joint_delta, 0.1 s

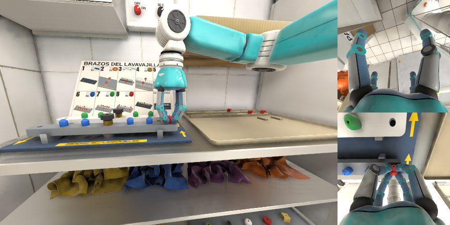R joints 78 64 -58 120 96 -95 -124, 397 -222 57, 1 2 -100, -96 -27 -1, 11, tips 0 -12 123, 12 0 123, 0 12 122, -13 0 123. L joints 82 101 -56 136 -64 93 -33, 295 341 126, 0 0 -100, 0 -100 0, 126, tips 0 73 123, 73 0 123, 0 -73 123, -73 0 123. Torso joints 368. Base. Head -34 12. Camera 154 -52 133, 81 -55 -20, -56 -83 0

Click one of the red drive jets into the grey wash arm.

R498500498500499501499489t500503499i495499498m500495498r505499498 L500499500499500501500500 B500500500
